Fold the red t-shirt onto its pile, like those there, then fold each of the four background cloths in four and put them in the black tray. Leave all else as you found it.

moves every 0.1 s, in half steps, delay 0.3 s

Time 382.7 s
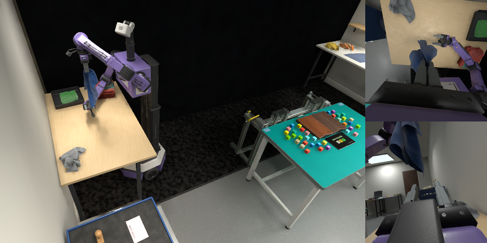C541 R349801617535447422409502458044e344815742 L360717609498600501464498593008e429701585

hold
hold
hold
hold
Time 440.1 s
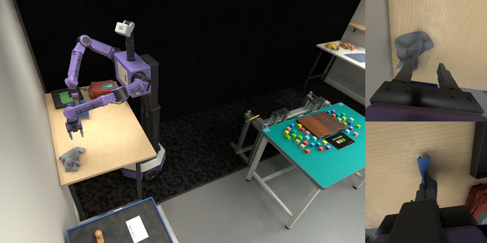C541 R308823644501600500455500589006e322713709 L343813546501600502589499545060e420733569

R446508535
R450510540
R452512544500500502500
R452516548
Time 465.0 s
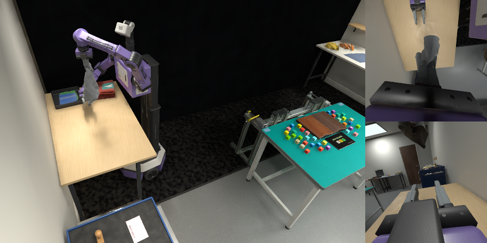C541 R343800629546480413412502453044e329799760 L360710605501600502599499510003e440688599

R507490484488502493500 L513516521500542498500e505510482
R509492484488502491500 L513518521500542500500
R509492484488500491500 L513518519500542500500
R511492483486500493500 L513518519500544500500
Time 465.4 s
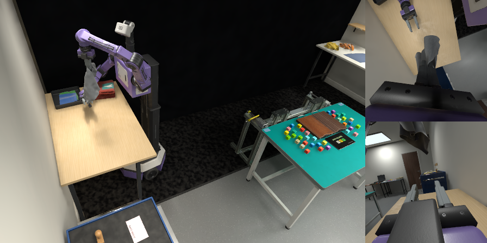C541 R345797626545471415412501453044e332803756 L362712609502600501599498483003e441688598

R509492482486500493500 L513518521500544500500e505512482
R509492484486502493500 L513520523502544500500e501516476
R509494486488502493500 L511520521502542500500e499516478
R509494486488500493500 L509520518500540500500
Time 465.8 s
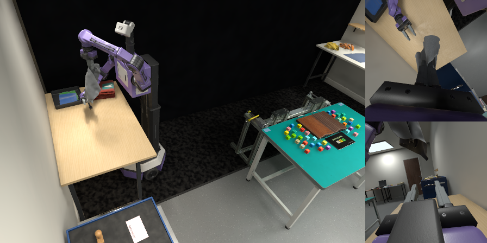C541 R346795623543462418412502453044e335807752 L364714613502600500591498458003e442690595

R509494486490500494500 L509518516500534500500
R507496488490500496500 L507518514500528500500
R504498492 L505514512500522500500
R502502496496500498500
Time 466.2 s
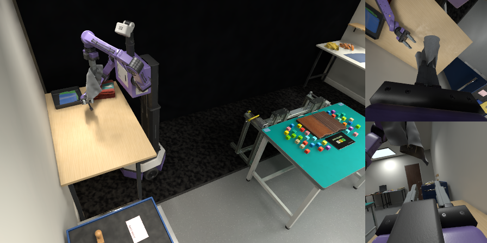C541 R348792621541455421412502453044e338811748 L366716616502600500578498437003e443692592

L502508502
hold
hold
hold
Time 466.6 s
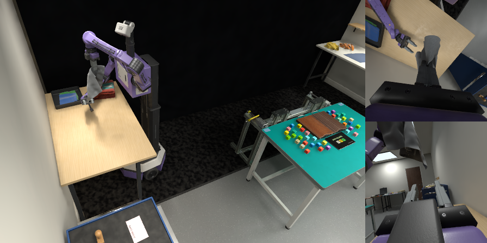C541 R348791620540452422412502453044e339812746 L367718618502600500571498430003e443693591

hold
hold
hold
hold
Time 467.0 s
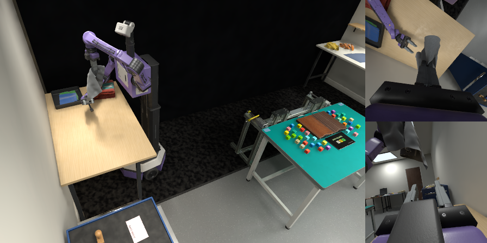C541 R348791620540452422412502453044e339812746 L367718618502600500571498430003e443693591

hold
hold
hold
hold
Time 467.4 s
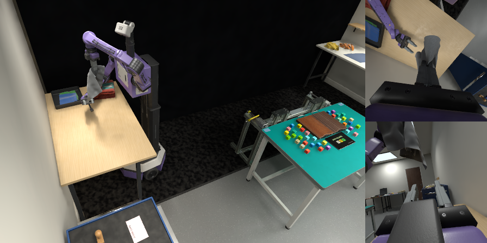C541 R348791620540452422412502453044e339812746 L367718618502600500571498430003e443693591

hold
hold
hold
R509474484498500498500
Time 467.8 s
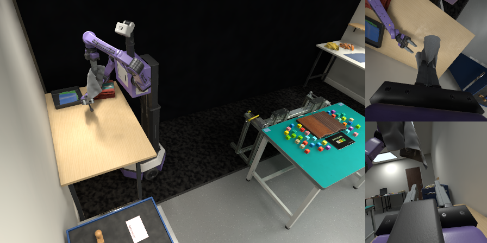C541 R348791620540452422412502453044e339812746 L367718618502600500571498430003e443693591

R518444469494500498500
R524428453494500498500
R525432447
R527438439
R531446439
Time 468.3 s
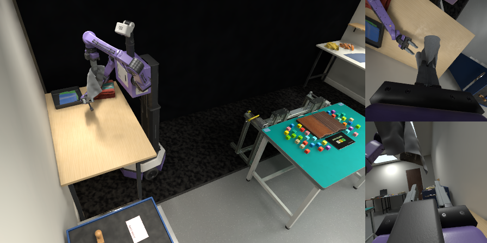C541 R350783615540449424412502453044e338812742 L367718618502600500571498430003e443693591

R522466455
hold
hold
R500504500
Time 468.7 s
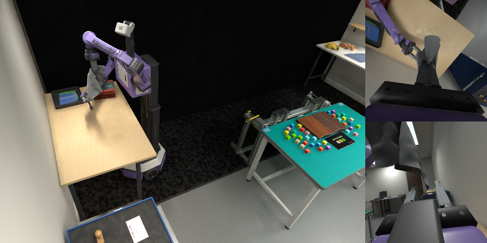C541 R355772605540449424412501453044e336811732 L367718618502600500571498430003e443693591

hold
hold
hold
hold
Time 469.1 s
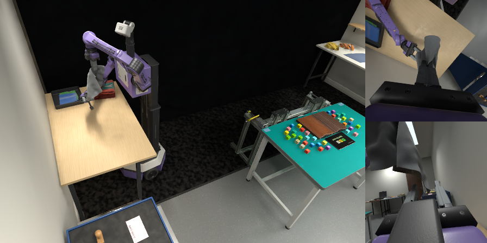C541 R355772605539449424412502453044e336811731 L367718618502600500571498430003e443693591

hold
hold
hold
hold
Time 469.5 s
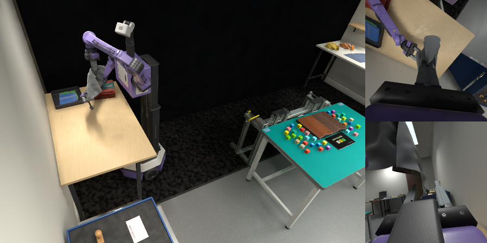C541 R355772604539449424412502453044e336811731 L367718618502600500571498430003e443693591

hold
hold
hold
hold
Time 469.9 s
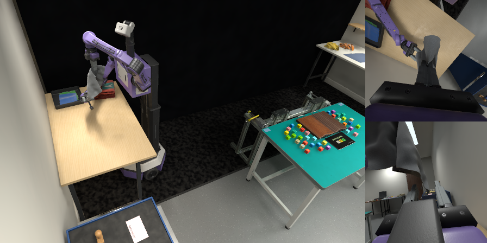C541 R355772604539449424412502453044e336811731 L367718618502600500571498430003e443693591

hold
hold
hold
hold
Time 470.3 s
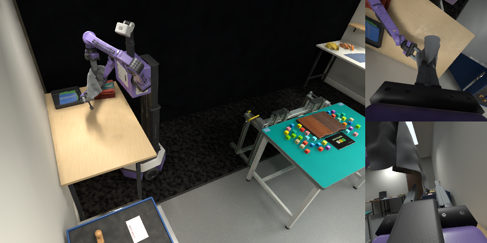C541 R355772604539449424412502453044e336811731 L367718618502600500571498430003e443693591

R500506500498500500460
R500506500498500500460
R500506500500500500460
R502506500500500500489
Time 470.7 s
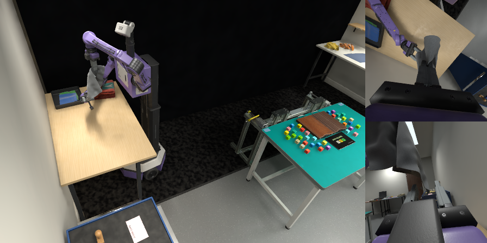C541 R355772604539449424412502453042e336811731 L367718618502600500571498430003e443693591

hold
hold
R500506500
hold
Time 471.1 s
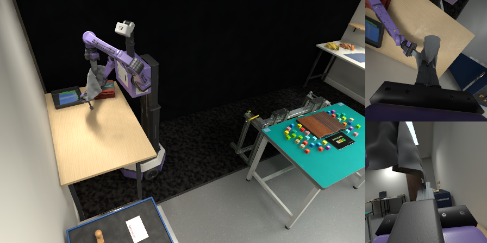C541 R355772604539448424412501453002e336811731 L367718618502600500571498430003e443693591

hold
R498504502506500502500 L502506496
R498502504512500505500 L502508490
R496500506518500509500 L507510484
R498498508523500513500 L509514480
R496496510529500515500 L509516474
R495496512533500518500 L509518470500498500500
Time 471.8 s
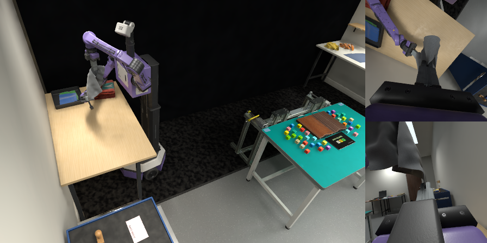C541 R355771605540452422412502453002e333808733 L367718617502600500571499430003e444693590

R493496514535500520500 L511520471
R493494514537500520500 L511520471500498500500
R493494516537500520500 L511522471500498500500
R493492518537500520500 L509522470500496498500
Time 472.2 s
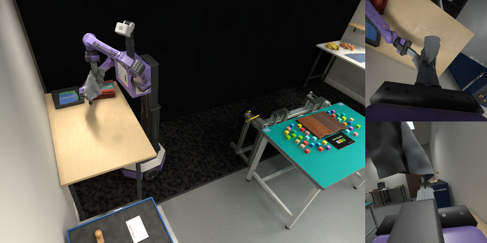C541 R355770606544470415411502454002e320795738 L368720613502600500572499431003e446695588

R493494518537500520500 L509524472
R493494520537500520500 L507524472500496500500
R491494522537500520500 L507526474
R491492524537500520500 L505526474498496500500
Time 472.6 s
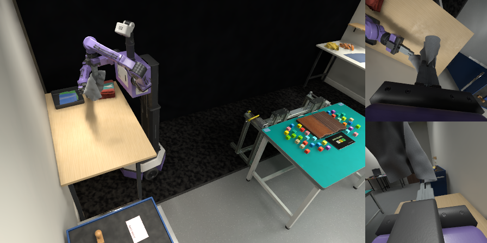C541 R354769609546495411411502454002e308770742 L370723607502600500573498432003e449697586

R489490521537500520500 L505528476
R489490521537500522500 L505528478500496500500
R489490523539500522500 L505530478
R491488524539500522500 L505532478500496500500
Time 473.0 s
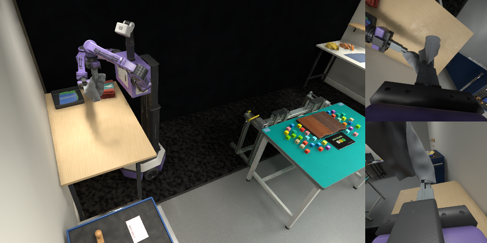C541 R352768613545519413411503455002e306741743 L371726603502600500575498433003e451699583

R491488526537500522500 L503532478500496500500
R493488526537498522500 L503534478500496500500
R491488528537498520500 L501534478500496500500
R491488528537498520500 L501536480500496500500
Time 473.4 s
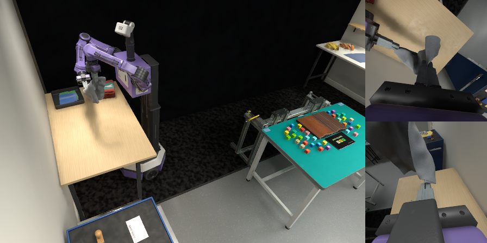C541 R351766617541544420411502455002e315715742 L372731599502600500576498435003e452702581

R491488530537500520500 L501538480500494500500
R491486530537498522500 L501542482500494500500
R491484530537498522500 L503544482500494500500
R493484530537498520500 L503544484
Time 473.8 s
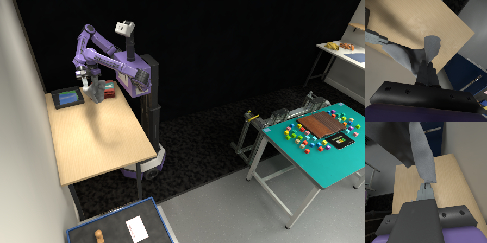C541 R349763623535565432411502455002e326700741 L372736595502600500578498437003e453705578

R493488530535498518500 L501540484500494500500
R495490526531498516500 L499538488
R497492522525498513500 L498532490500496500500
R497496516519498511500 L498526492
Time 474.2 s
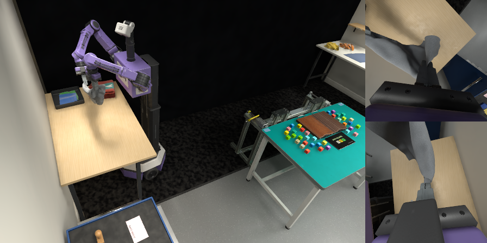C541 R346760629526582449410501456002e337691738 L372742592502600500580498439003e455708576

R500500510
hold
hold
hold
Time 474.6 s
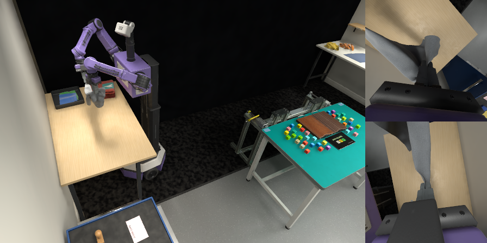C541 R345758633520590462411501455002e342688735 L372747590502600500581498441003e455710575

L500506500
L500506500500498500500
L502506500500498500540
R500506500502500500500 L500506496500494500540
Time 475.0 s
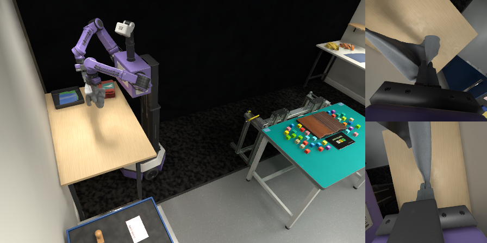C541 R345758633520591463411501455002e342688735 L372747590502600500581498441003e455710575

L500506492502488500540
R500506502504500502500 L501506488504478500513
R500506502506500504500 L501508484506472500500
R500504504508500504500 L501510480510466500500
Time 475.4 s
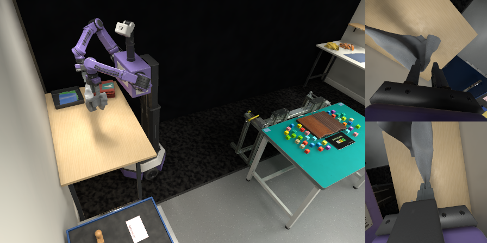C541 R345758633520591463411501455002e342688735 L372747590502600500582498443054e455710575

R500504504510500504500 L499512478512462501500
R498504504510500504500 L499514478512460501500
R498504504510500504500e503498488 L499516480512460501500
R498504504510500506500 L499518482514462501500
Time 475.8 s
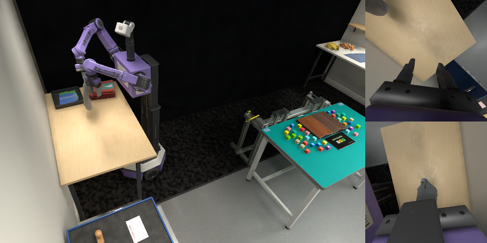C541 R345758634518592466411501455002e344687733 L372747586502600505591501458056e456712573

R500504504510500506500e497502488 L499520482516464501500
R500504504512500507500 L499522484516466501500
R500504504512500505500 L499522484516468501500
R498504504512500505500 L497524486518468501500
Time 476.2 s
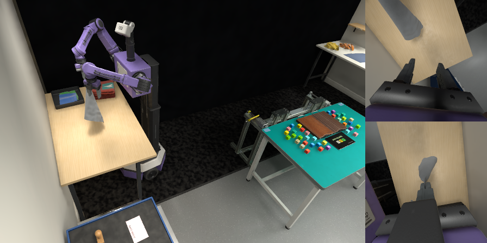C541 R345758635515595472411501455002e344687731 L372749582499599514598503482056e457715571

R498504504512500507500 L497524486518470501500
R498504506512498507500 L497526488520472501500
R500504506512498507500e503500488 L497526488520474503500
R500504506512500507500 L497528490520476503500
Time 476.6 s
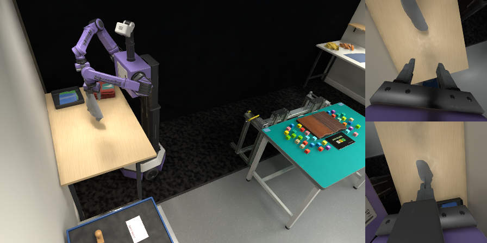C541 R344758635512597479411501455002e346686728 L372753579495597523600504502056e459719569

R500504506512500507500e497504488 L496530492520476503500
R498504506512500507500 L496530494522478501500
R498504506512500507500 L496530494522480503500
R498502506512500507500 L494530494522484503500
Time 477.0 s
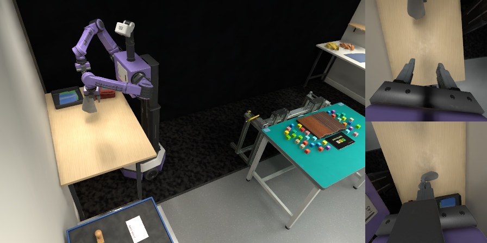C541 R344757637508599486411501455002e346686726 L372757577490594534598504518056e461724568

R498504506512500507500 L496532496522486503500
R498502504512500507500 L496532494524488505500
R500504504514500507500 L494534496524490505500
R500504506514500509500 L494534496524490507500
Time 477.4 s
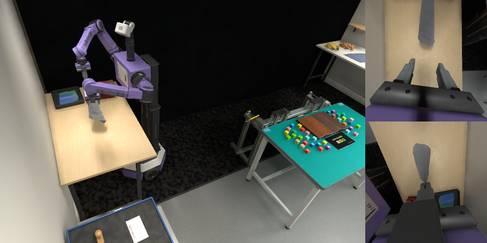C541 R344757638504600493411501455002e348686723 L371761576484588545595502530056e463729566

R500504506514500509500 L494536498524492509500
R500504506514500507500 L494538500524492509500
R500504506514500507500 L494540500525490511500
R498504506514500507500 L494544502527490513500
